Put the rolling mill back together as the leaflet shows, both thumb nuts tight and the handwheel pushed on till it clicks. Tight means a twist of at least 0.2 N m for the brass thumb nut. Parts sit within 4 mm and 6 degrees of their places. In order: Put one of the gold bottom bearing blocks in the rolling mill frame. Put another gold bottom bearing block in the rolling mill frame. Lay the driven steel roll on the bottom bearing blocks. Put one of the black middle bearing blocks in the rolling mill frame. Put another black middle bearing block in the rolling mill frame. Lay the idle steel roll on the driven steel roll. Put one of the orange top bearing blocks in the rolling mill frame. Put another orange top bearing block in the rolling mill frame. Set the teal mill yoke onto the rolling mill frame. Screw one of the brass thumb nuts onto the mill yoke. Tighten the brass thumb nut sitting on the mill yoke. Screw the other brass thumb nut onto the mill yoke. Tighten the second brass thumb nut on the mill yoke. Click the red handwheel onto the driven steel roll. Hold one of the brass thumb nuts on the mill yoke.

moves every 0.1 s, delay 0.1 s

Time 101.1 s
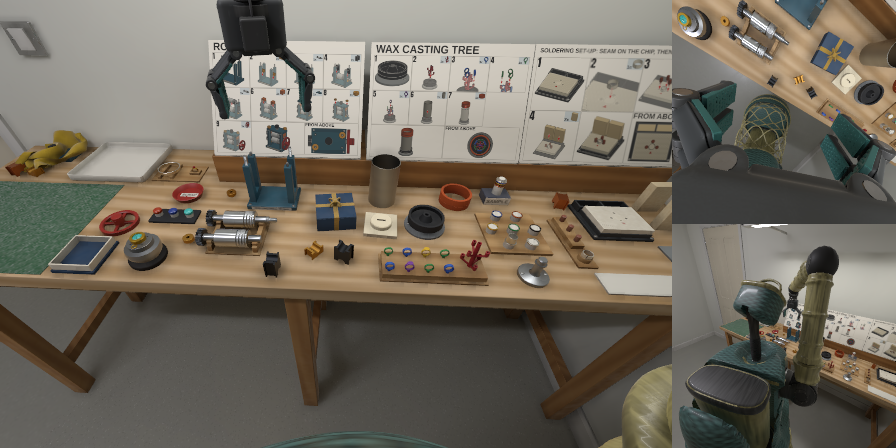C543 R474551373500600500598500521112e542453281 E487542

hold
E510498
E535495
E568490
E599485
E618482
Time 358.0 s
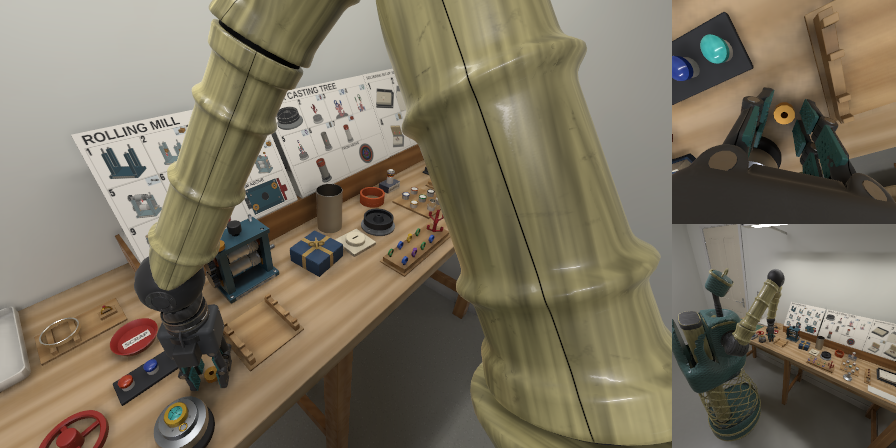C536 R445637327500600500599500510038e510479327 E474535

R500500500500500500477
hold
hold
hold
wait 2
R500497500500499500490
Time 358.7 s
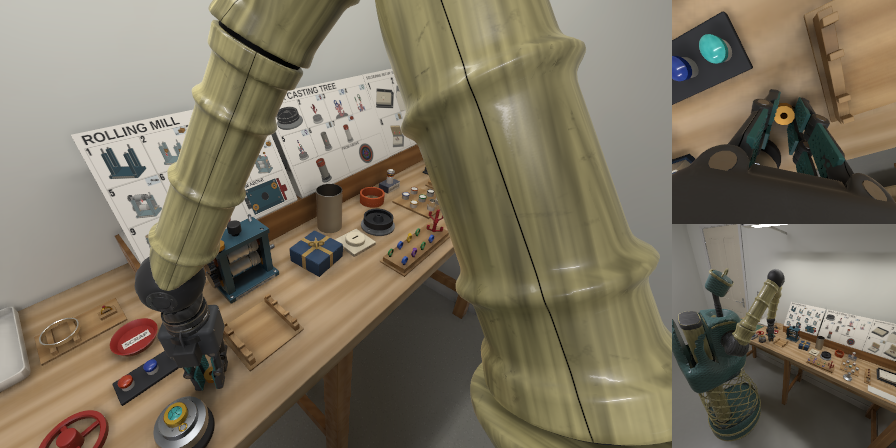C536 R445637327500600500599500510022e510479327 E474535

R500493501500497500500
R500486501500492500500e518498506
R499479502500487500500e526498510
R500473503500484500500e532498511
R500470503500483500500e535499511
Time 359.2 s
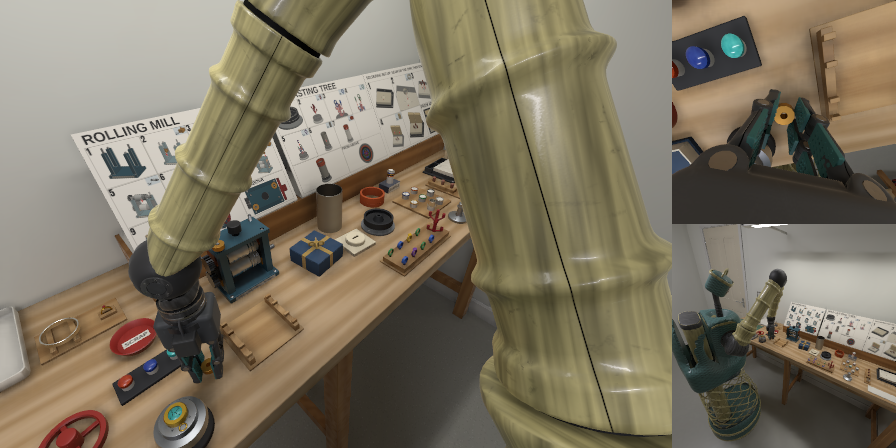C536 R445630328500600500597500525022e517478330 E474535

R500470504500483500500e534501511
R501472505500482500500e531503512
R501477507500482500500e527505513
R501483509500483500500e522507514
R501486510500482499500e520509514
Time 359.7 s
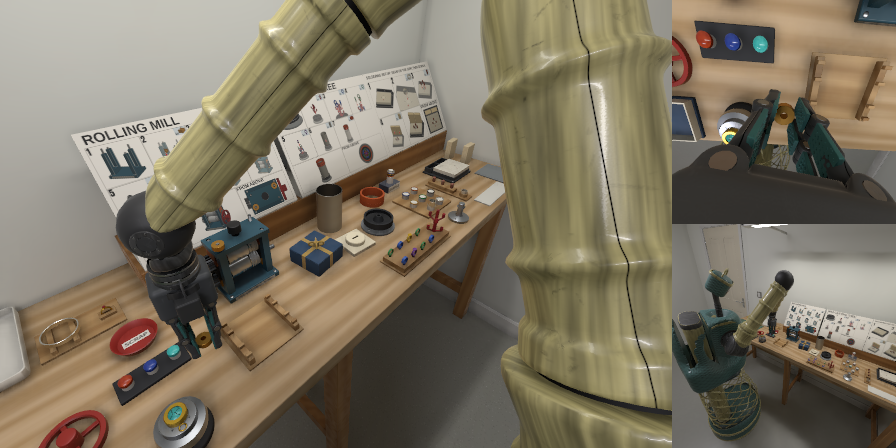C536 R445615331499600500583500556022e535478336 E474535

R502487510500482499500e519510513
R502488510500483500500e518510513
R501488511500483500500
R501488512500482500500
R502487512500482500500
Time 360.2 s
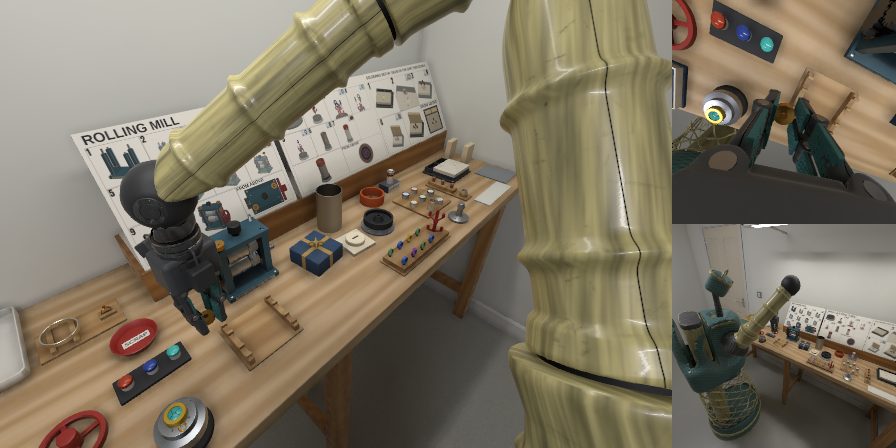C536 R446608337500600500559500581022e546484343 E474535

R503487511500482500500
R503487511500482500500e516511511
R502488511500483500500e514512511
R501488511500483500500e513511510
R501488511500482500500e511510509
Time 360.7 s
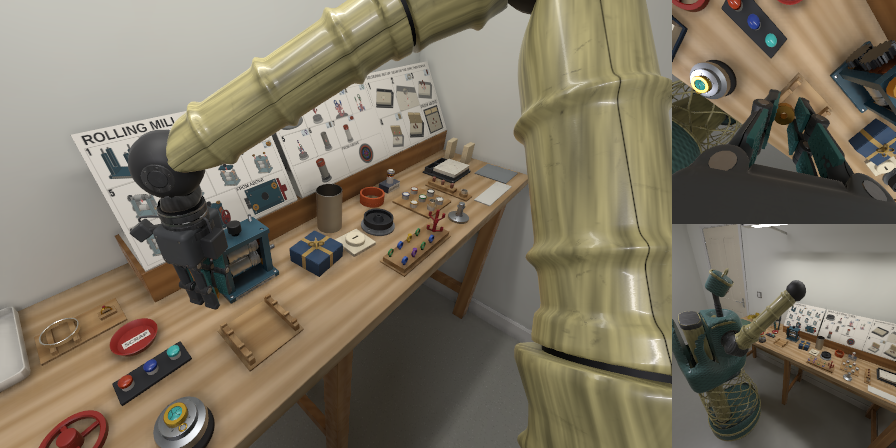C536 R448601343500600500528500596022e555490349 E474535

R502488511500482500500e511510508
R503489511501483500500e511510507
R502490512501483500500
R502493514500482500500
R503495517500482499500
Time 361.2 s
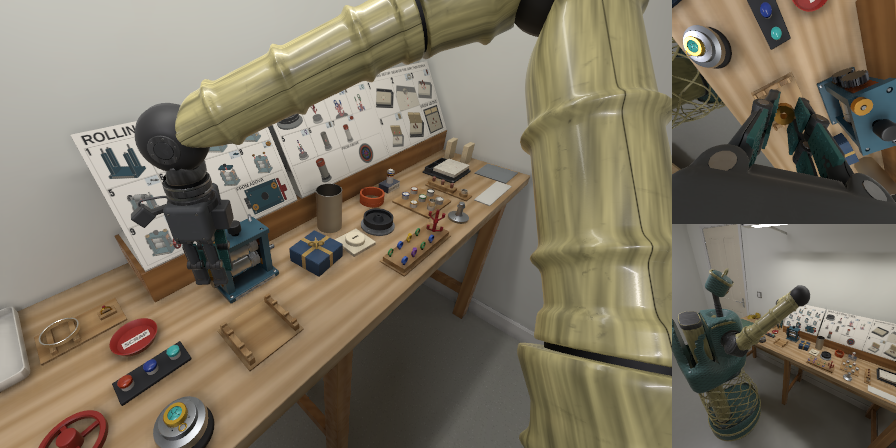C536 R449595350500600500494500600022e561495353 E474535

R503495518500482500500
R503495517500482500500e509514510
R503496518500483500500e508515510
R502496518500483500500e507513509
R502496518500482500500e506512508
